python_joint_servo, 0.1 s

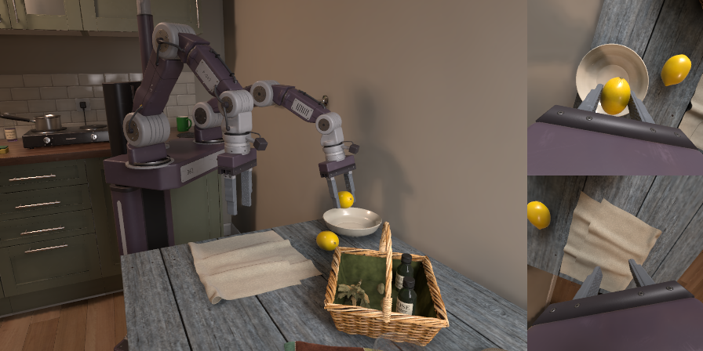R joints 14 27 108 0 46 -8, 413 -277 960, 0 0 -100, -11 -99 0, 59. L joints -13 65 52 -2 49 -25, 624 66 880, 24 -2 -97, -62 -77 -13, 53. Torso joints 666. Camera 819 -1084 1297, -37 89 -27, 92 38 -1
right.servo_j([0.250, 0.463, 1.880, 0.004, 0.796, -0.141])
right.gripper.move(0.059)
left.servo_j([-0.226, 1.141, 0.911, -0.042, 0.847, -0.438])
left.gripper.move(0.053)
torso.move(0.666)

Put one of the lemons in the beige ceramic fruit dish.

left.servo_j([-0.174, 1.233, 0.809, -0.051, 0.758, -0.456])
left.gripper.move(0.035)
